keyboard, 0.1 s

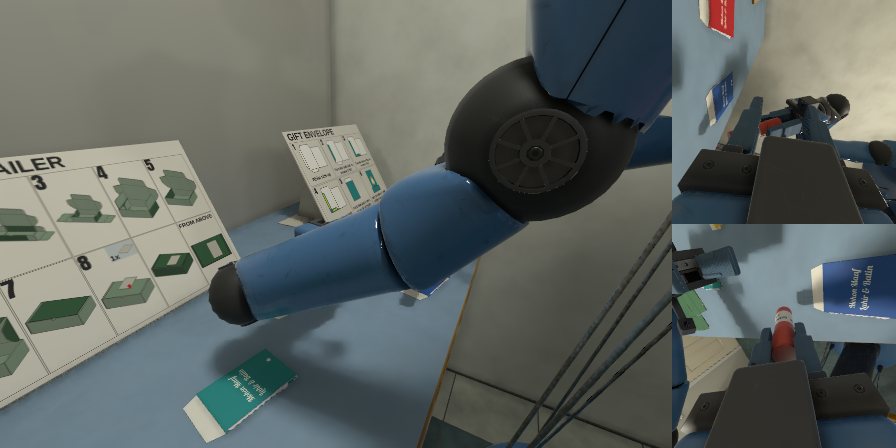R 148 219 473, -40 81 -43, 56 59 59, 26. L 37 203 476, 69 0 73, 0 -100 0, 50. Base. Camera 321, -1 35 94, 100 2 0

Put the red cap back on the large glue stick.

R> a8 f1 s15 i5 l4 x26
